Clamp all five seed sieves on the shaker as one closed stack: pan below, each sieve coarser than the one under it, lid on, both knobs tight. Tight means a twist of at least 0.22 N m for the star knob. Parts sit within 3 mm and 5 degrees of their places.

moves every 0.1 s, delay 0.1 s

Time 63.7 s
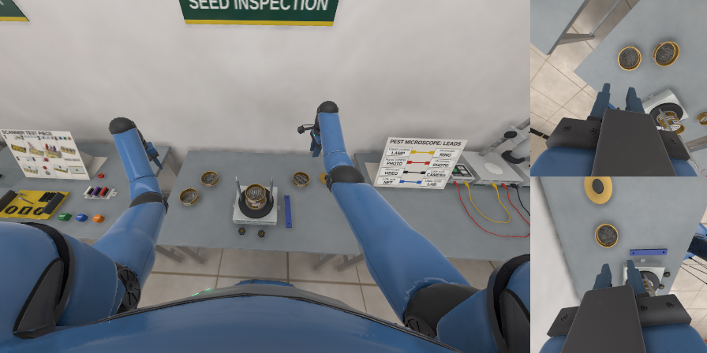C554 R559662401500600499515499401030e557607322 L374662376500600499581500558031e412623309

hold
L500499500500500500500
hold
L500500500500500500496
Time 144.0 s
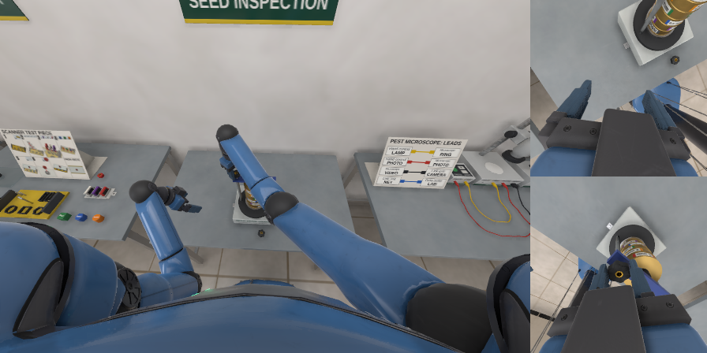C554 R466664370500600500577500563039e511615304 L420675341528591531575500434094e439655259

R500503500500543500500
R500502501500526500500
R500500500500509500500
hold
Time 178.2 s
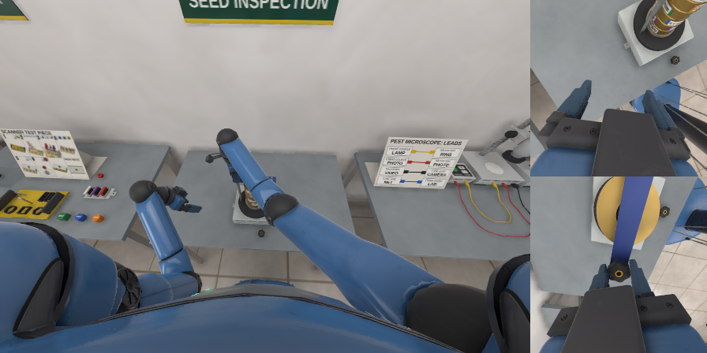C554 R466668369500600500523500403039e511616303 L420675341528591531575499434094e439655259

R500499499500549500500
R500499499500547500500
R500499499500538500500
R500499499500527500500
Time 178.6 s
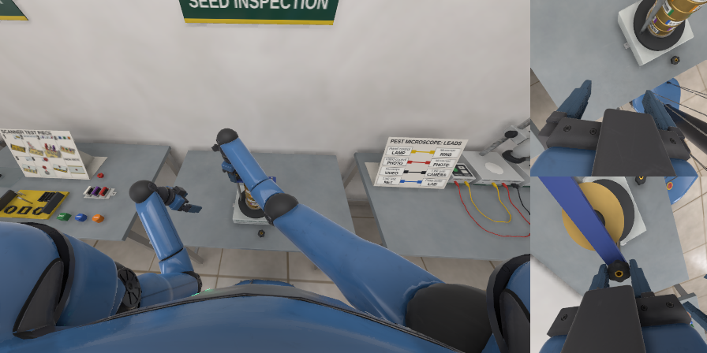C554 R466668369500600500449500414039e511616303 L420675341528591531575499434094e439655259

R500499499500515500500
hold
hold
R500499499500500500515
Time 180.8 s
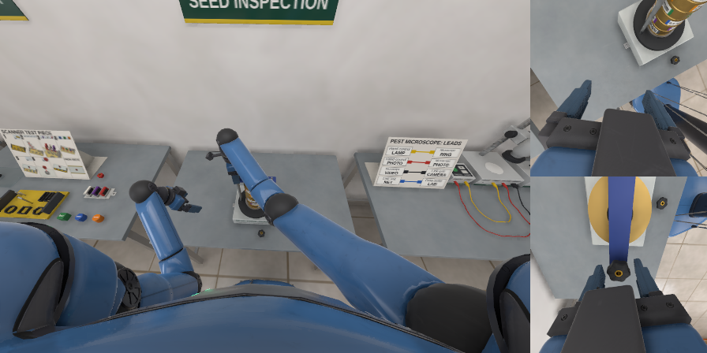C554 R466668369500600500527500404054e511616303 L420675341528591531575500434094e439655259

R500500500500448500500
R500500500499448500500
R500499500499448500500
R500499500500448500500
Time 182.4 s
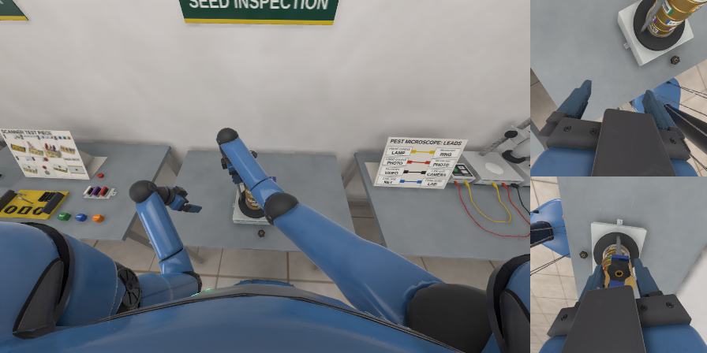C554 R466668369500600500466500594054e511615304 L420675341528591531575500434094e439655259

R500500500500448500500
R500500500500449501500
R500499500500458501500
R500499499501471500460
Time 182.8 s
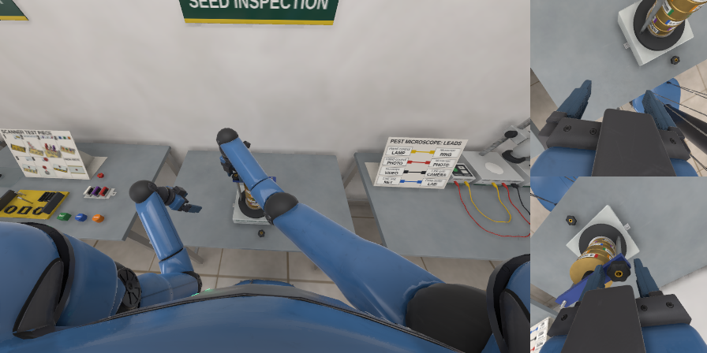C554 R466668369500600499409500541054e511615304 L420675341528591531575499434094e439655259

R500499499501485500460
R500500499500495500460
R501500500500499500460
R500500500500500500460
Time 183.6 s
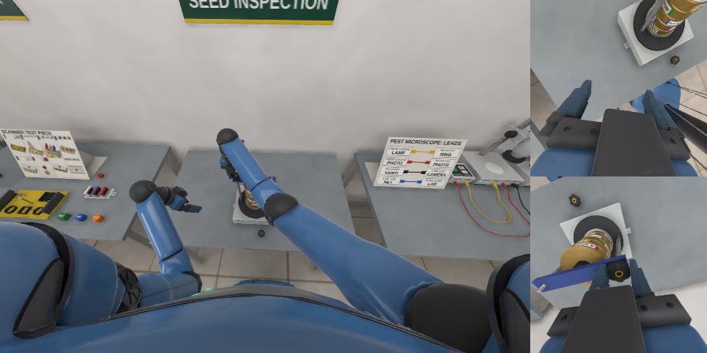C554 R466668369500600500402500519039e511616303 L420675341528591531575500434094e439655259

R500500500500524500500
R501500500500531500500
R500500500500533500500
R500500500500534500500
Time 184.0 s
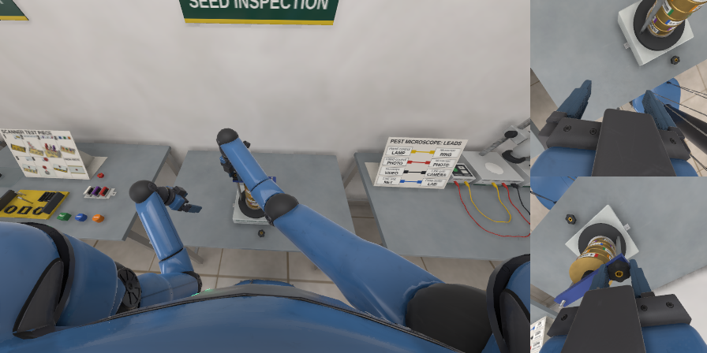C554 R466668369500600500415500553039e511616303 L420675341528591531575499434094e440655259

R500500500500534500500
R501500500500534500500
R500500500500534500500
R500500500500534500500
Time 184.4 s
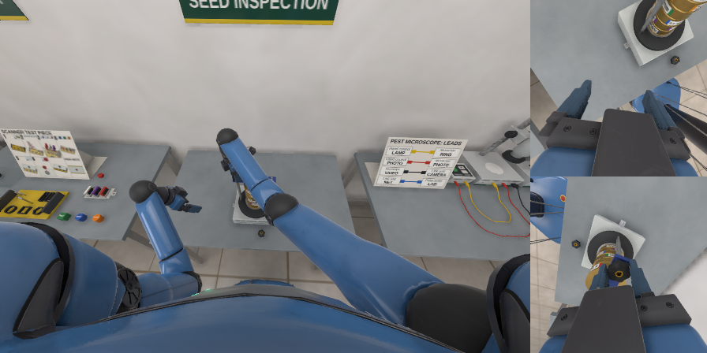C554 R466668369500600500459500591039e511616303 L420675341528591531575499434094e440655259

R501500500500533500500
R501500500500533500500
R501500499500534500500
R501500499500534500500
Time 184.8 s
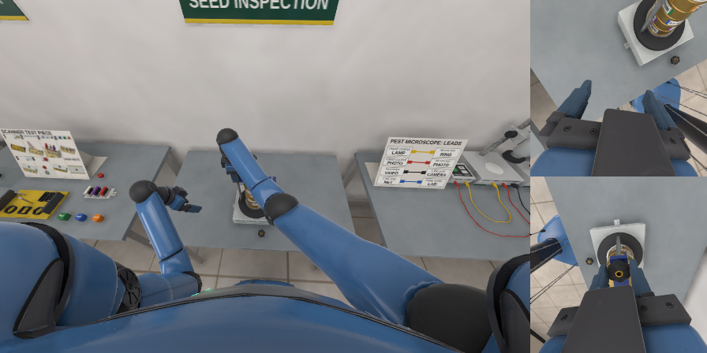C554 R466668369500600500503500600039e511616303 L420675341528591531575499434094e440655259

R501500499500534500500
R501500499500533500500
R501499500500527500500
R501499500500519500500
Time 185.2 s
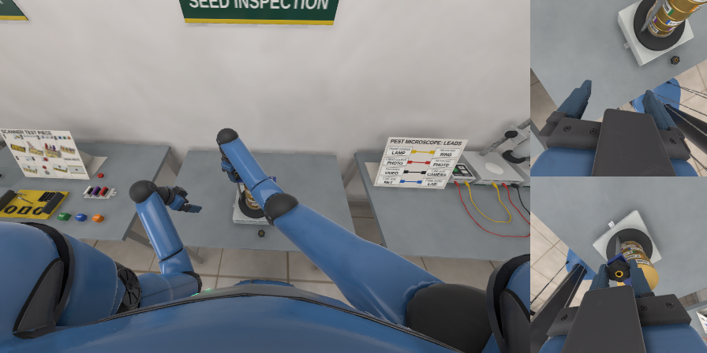C554 R466668369500600500555500584039e511616303 L420675341528591531575499434094e440655259

R501499500500510500500
hold
hold
R501499499500507500500
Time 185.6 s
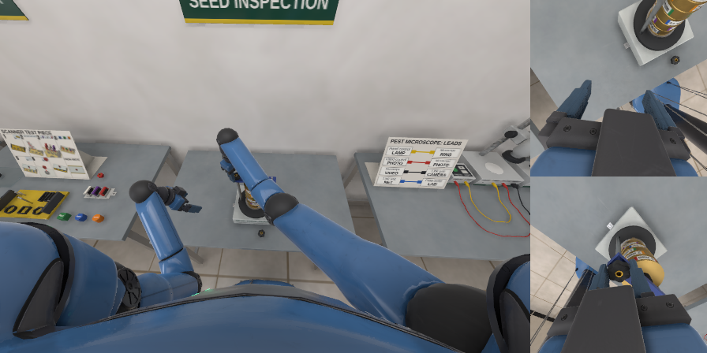C554 R466668369500600500562500579039e511616303 L420675341528591531575499434094e440655259

R501499499500516500500
R501499499500524500500
R501499499500531500500
R501499499500534500500
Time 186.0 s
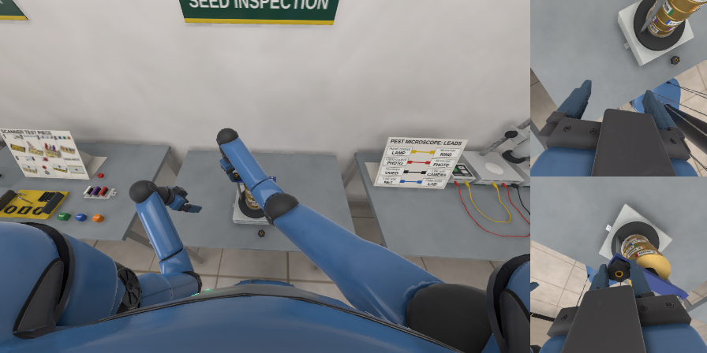C554 R466668369500600500585500552039e511616303 L420675341528591531575499434094e440655259

R500500499500534500500
R500499499500534500500
R500499499500534500500
R500499499500534500500
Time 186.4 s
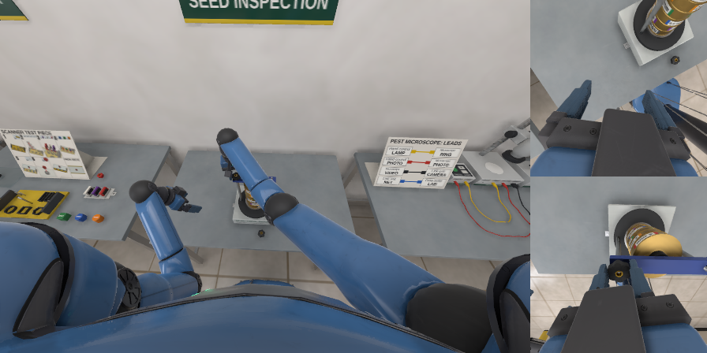C554 R466668369500600500600500503039e511616303 L420675341528591531575499434094e439655259

R500499499500532500500
R500499499500526500500
R500500499500520500500
R500500499500511500500
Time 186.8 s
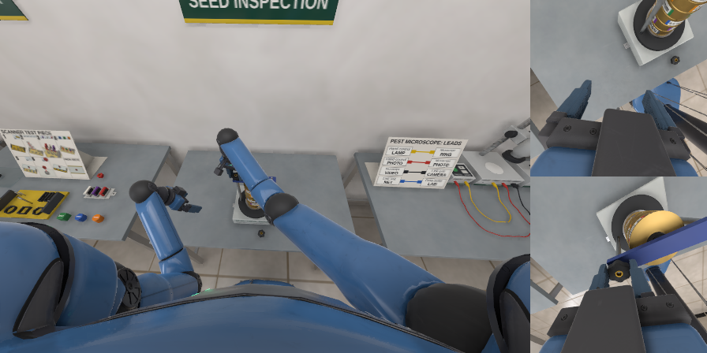C554 R466668369500600500593500463039e511616303 L420675341528591531575499434094e439655259

hold
hold
R500500499500506500500
R500500499500513500500
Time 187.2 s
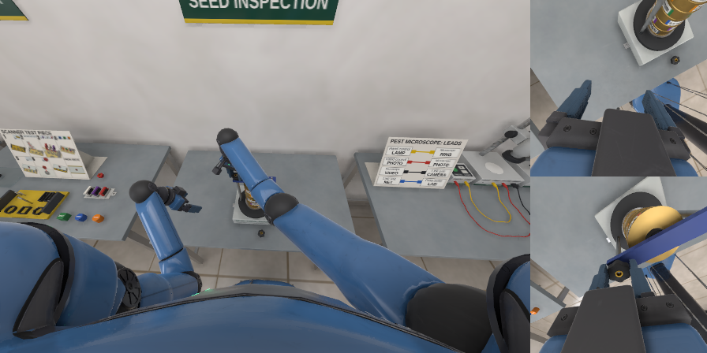C554 R466668369500600500592500460039e511616303 L420675341528591531575499434094e439655259

R500500499500519500500
R500500500500524500500
R500500500500526500500
R501500500500526500500
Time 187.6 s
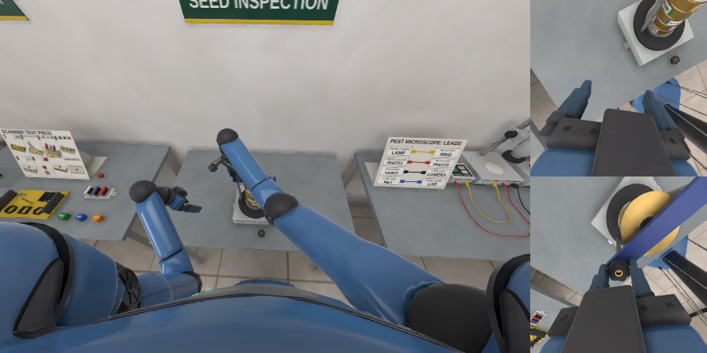C554 R466668369500600500572500431038e511616303 L420675341528591531575500434094e440655259

R501500500500525500500
R500499500500524500500
R500499499500520500500
R500499500500515500500
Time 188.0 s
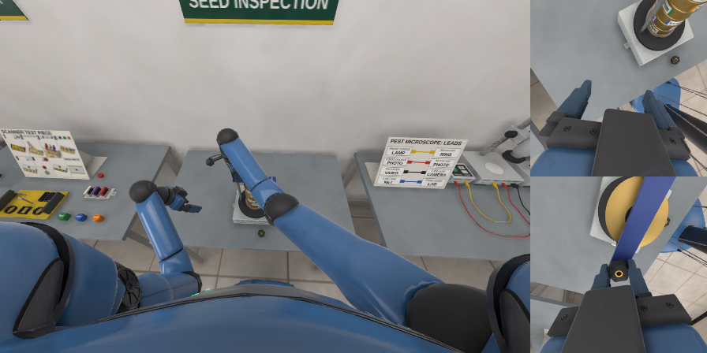C554 R466668369500600500546500411034e511616303 L420675341528591531575499434094e439655259

R500499500500508500500
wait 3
R500499500500502500500
R500498500
hold
hold
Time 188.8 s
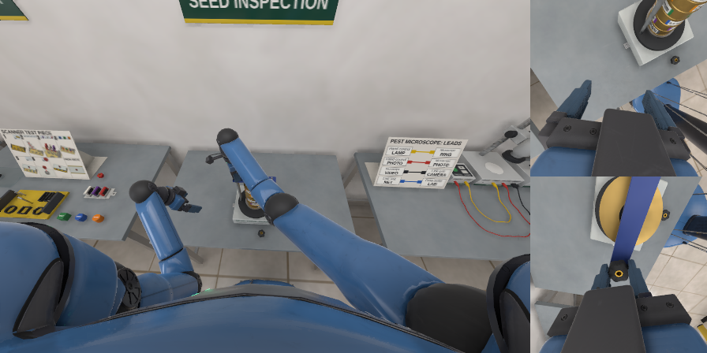C554 R466668369500600500538500408034e511616303 L420675341528591531575499434094e439655259

R500498500500502500520
hold
hold
hold
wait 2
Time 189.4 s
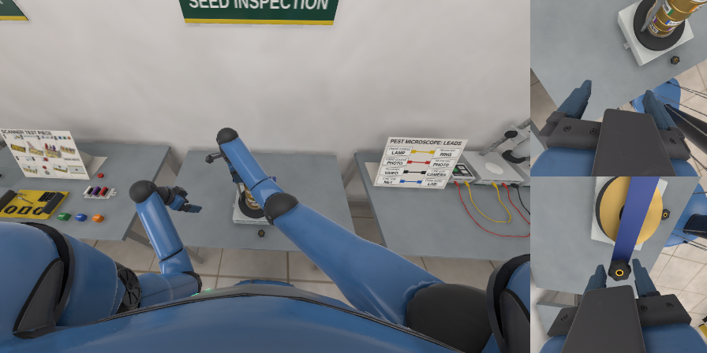C554 R466668369500600500537500407054e511615304 L420675341528591531575500434094e439655259

hold
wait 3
R500501499
hold
hold
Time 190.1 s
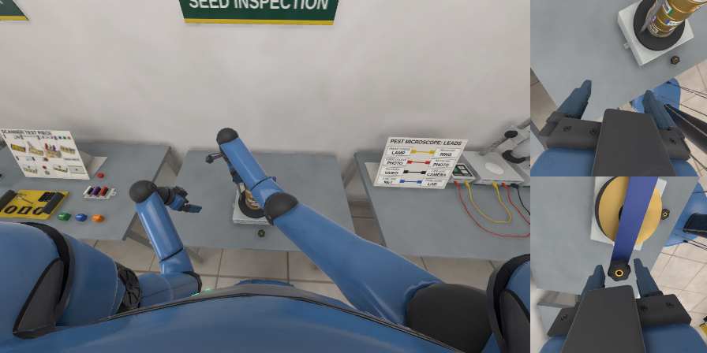C554 R466668369500600500537500407054e511616303 L420675341528591531575499434094e439655259

hold
R500497500 L500497500
R500491500e500492500 L500491500e500491499
R500483500e501483500 L500483500e501482499
R501480499e501479500 L500480499e501479498
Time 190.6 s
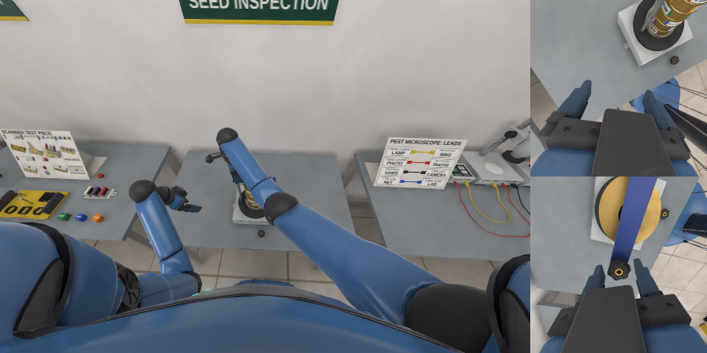C554 R466668369500600500537500407054e511616303 L420675341528591531575499434094e439655259

R501482499e501482499 L501482499e501481498
R500488499 L500488499
R500496500 L500496500
hold
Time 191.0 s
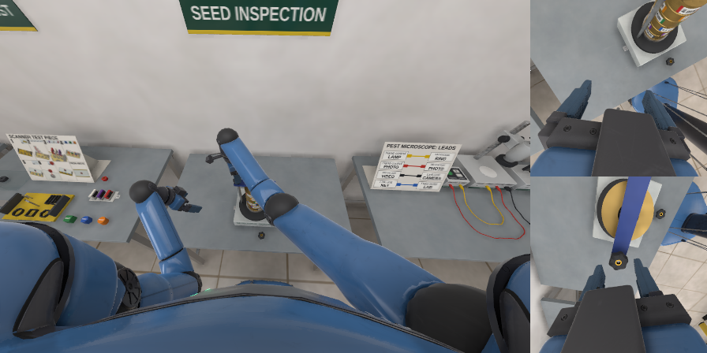C554 R466668369500600500537500407054e511616304 L420675341528591531575500434094e439655259

hold
hold
hold
R502499496501498500500
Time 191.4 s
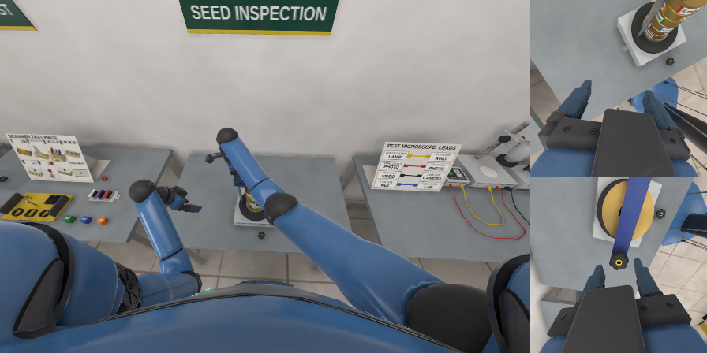C554 R466668369500600500537500407054e511616303 L420675341528591531575499434094e439655259

R504499492501496500500
R506500487502494500500
R508500482503491499500
R512499474504488499500
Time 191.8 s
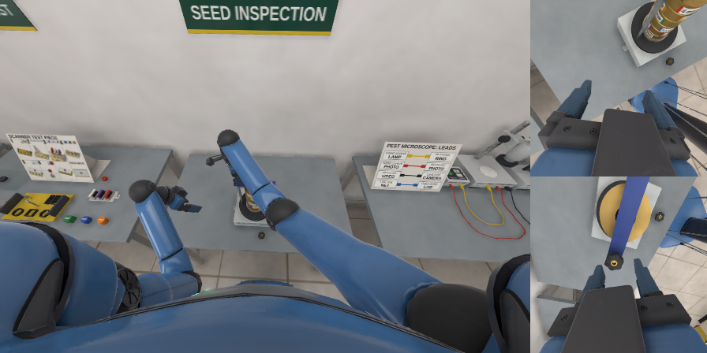C554 R468667366500600502542502409054e513621300 L420675341528591531575499434094e439655259

R515498468505485499500
R516501465505484498500
R516506466504484498500
R515514470501483498500
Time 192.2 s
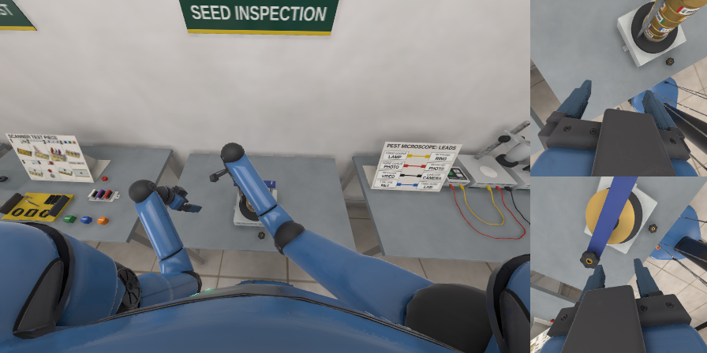C554 R474667353501600509560507421054e519635287 L420675341528591531575499434094e439655259

R515521475499483498503
R515526478498483498500
R515528479498483499500
R514528480498483499500
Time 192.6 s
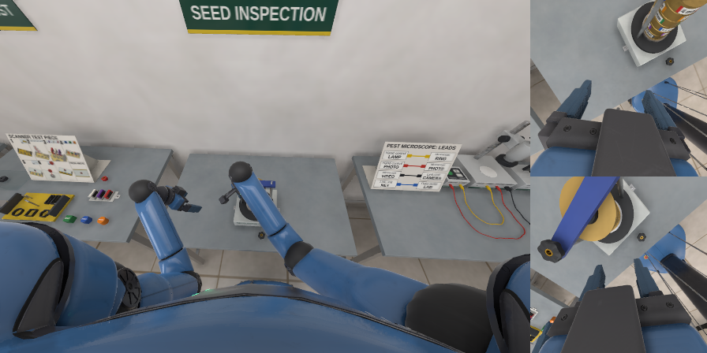C554 R480676341500600510579506439054e526644276 L420675341528591531575499434094e439655259

R515528480498483498503
R514528481498483498495
R513528483497483499500
R512530487497483499500
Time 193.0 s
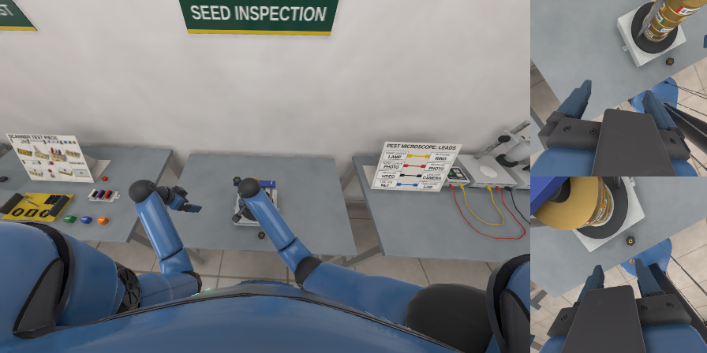C554 R487690332500600506594502465057e535651265 L420675341528591531575500434094e439655260

R510532491498483499500
R508534495498483500500
R506536497498483500500
R506537498499483500500
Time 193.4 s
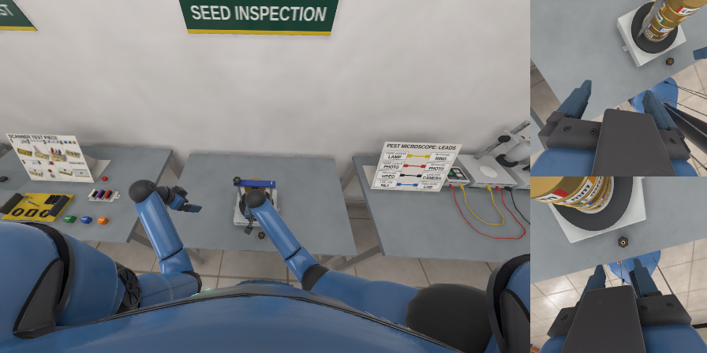C554 R491705328500600503600501491052e538652262 L420675341528591531575500434094e439655259

R506538498499484500503
R505541497499485500500
R504542497499486500500
R503537498499491500500
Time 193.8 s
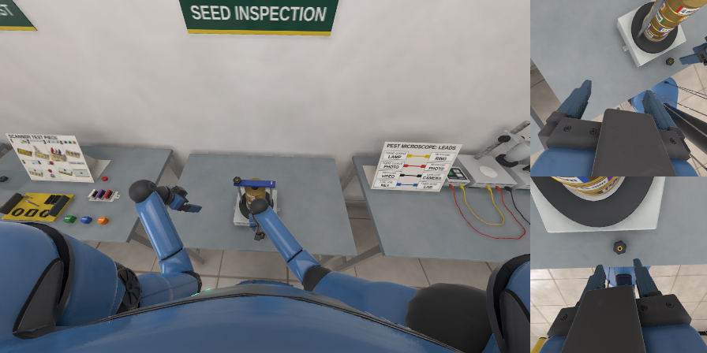C554 R494723327500600500599500516052e539652262 L420675341528591531575500434094e439655259

R502529499500496500503
R501519499500499500495
R500511500
R500505500
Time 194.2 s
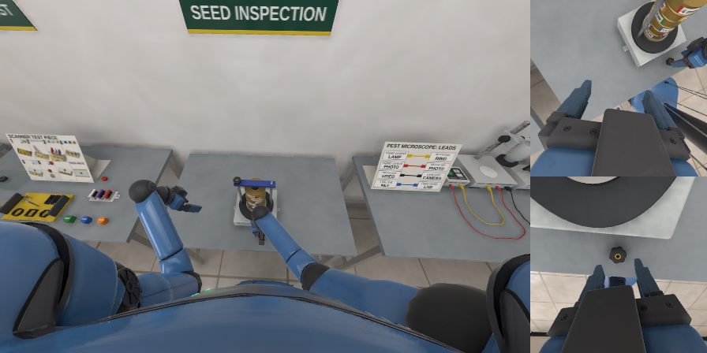C554 R494734326500600499598500522055e538652264 L420675341528591531575500434094e439655259

R500501500501500500505
hold
hold
hold
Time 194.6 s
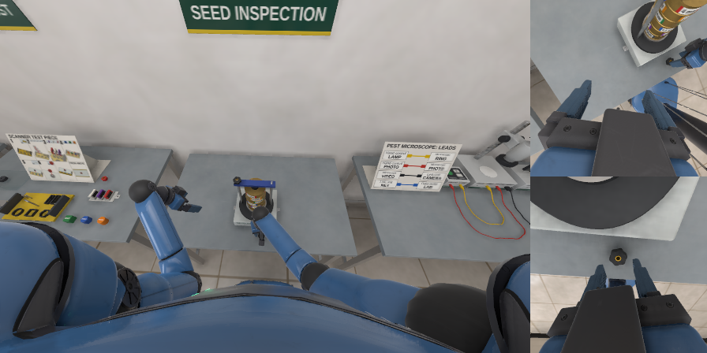C554 R494735326500600500598500522050e538652264 L420675341528591531575499434094e439655259

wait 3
R500502500
R500506500500500500503
R499511500
R499516500
R499518500
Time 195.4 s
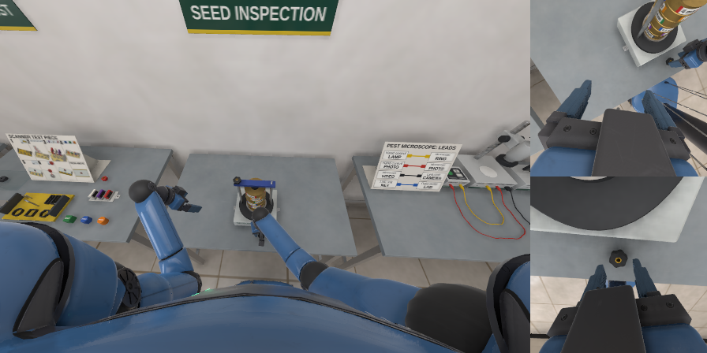C554 R494738327500600500598500522050e537651265 L420675341528591531575500434094e439655259

R499517500500500500495
R500515500e493493510
R500512500
R500508500500500500505
